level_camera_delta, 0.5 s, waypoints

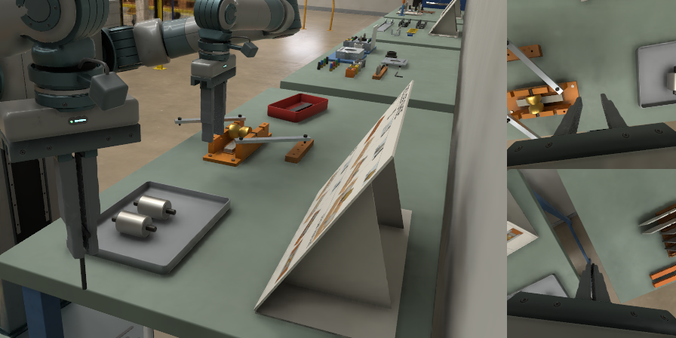R -176 311 495, 0 100 0, -83 0 -56, 4. L -71 375 1075, 0 100 1, -36 1 -93, 45. Base. Camera 467, 2 39 92, 100 -5 0

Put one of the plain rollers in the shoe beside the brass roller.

R500500500500500500496 L428509308499499500500
